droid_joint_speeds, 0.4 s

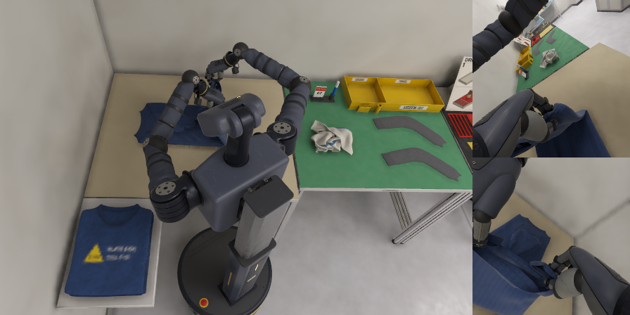R joints 77 59 -73 83 104 -62 -35, 603 -298 198, 2 3 -100, 60 80 4, 0, tips 16 41 123, 22 57 125, 4 55 125, -12 51 122, -28 52 110. L joints 64 -13 -53 69 76 -91 -47, 445 -201 197, 0 0 -100, 45 89 0, 3, tips 16 -42 122, 21 -59 125, 4 -60 125, -13 -57 122, -28 -57 109. Torso joints 719. Base. Camera -382 402 1338, 42 -39 -82, -58 -81 9

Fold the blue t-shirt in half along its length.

[-0.03, 0.11, 0.02, 0.06, 0.02, 0.01, 0.00, 1.00, 0.000, 0.000, 0.000, 0.000, 0.000, 0.000, 0.000, 0.000, 0.000, 0.000, 0.000, 0.000, 0.000, 0.000, 0.000, 0.03, -0.09, -0.02, -0.11, 0.01, 0.00, -0.06, 1.00, 0.001, -0.003, 0.001, -0.001, 0.003, -0.001, 0.000, 0.003, 0.001, 0.001, 0.003, -0.001, 0.000, 0.002, 0.000, 0.000, 0.000, 0.000, 0.036]
